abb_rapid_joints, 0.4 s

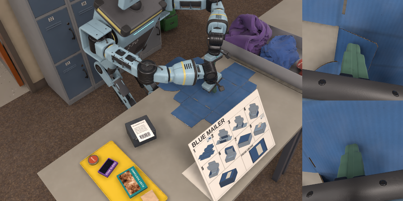R joints 110 3 -88 52 -85 71 -127, 619 41 15, -1 34 -94, -12 -93 -34, 0. L joints 121 36 -101 96 -86 76 -127, 529 152 41, -2 -10 -99, -12 -99 10, 0. Torso joints 369. Base. Camera 1207 -1018 1188, -50 48 -72, 76 65 -9
T_ROB_R: MoveAbsJ [109.6,3.2,-87.8,52.1,-85.0,70.7,-127.2], vmax, fine, tool0;
T_ROB_R: g_MoveTo 0.0;
T_ROB_L: MoveAbsJ [121.2,35.5,-100.8,96.1,-86.0,75.6,-127.4], vmax, fine, tool0;
T_ROB_L: g_MoveTo 0.0;
Set_torso [368.7];
Set_base [0.0,0.0,0.0];

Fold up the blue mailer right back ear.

T_ROB_R: MoveAbsJ [109.2,2.8,-87.9,51.2,-85.0,70.8,-127.7], vmax, fine, tool0;
T_ROB_L: MoveAbsJ [120.7,33.8,-103.4,95.2,-86.8,72.6,-126.6], vmax, fine, tool0;
Set_torso [365.0];
Set_base [0.0,0.1,0.0];
